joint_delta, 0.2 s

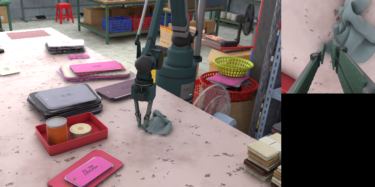R joints 55 35 145 0 90 -6, 464 -616 773, 0 1 -100, 75 66 1, 20. Torso joints 88. Camera 1521 -1387 1515, -74 53 -41, 57 82 3

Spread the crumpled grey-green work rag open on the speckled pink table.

R499501503496497501490
